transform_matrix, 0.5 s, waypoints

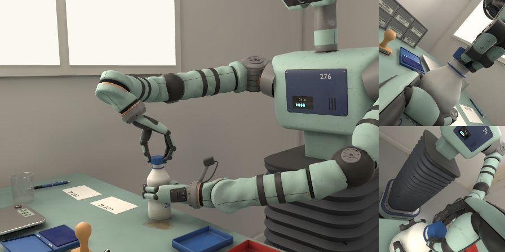R 537 -188 154, 0 1 -100, -78 63 0, 23, tips 13 20 104, 21 55 105, 6 58 105. L 532 -219 74, -13 -99 -6, -99 13 4, 18, tips 18 -21 101, 17 -54 100, 4 -48 100. Camera 1099 522 365, -68 -72 -14, -72 69 -2
right matrix: -0.631 -0.776 0.004 0.537 -0.776 0.631 0.009 -0.188 -0.010 0.002 -1.000 0.154; gripper: 0.023; thumb: 0.013 0.020 0.104; index: 0.021 0.055 0.105; middle: 0.006 0.058 0.105
left matrix: 0.037 -0.991 -0.128 0.532 -0.061 0.125 -0.990 -0.219 0.997 0.045 -0.056 0.074; gripper: 0.018; thumb: 0.018 -0.021 0.101; index: 0.017 -0.054 0.100; middle: 0.004 -0.048 0.100

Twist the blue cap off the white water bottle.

right matrix: -0.628 -0.778 -0.002 0.539 -0.778 0.628 0.003 -0.189 -0.001 0.004 -1.000 0.161; gripper: 0.009; thumb: 0.013 0.037 0.099; index: 0.019 0.046 0.103; middle: 0.005 0.046 0.101
left matrix: 0.039 -0.992 -0.122 0.531 -0.055 0.120 -0.991 -0.219 0.998 0.046 -0.050 0.069; gripper: 0.003; thumb: 0.020 -0.063 0.078; index: 0.017 -0.032 0.093; middle: 0.004 -0.044 0.098
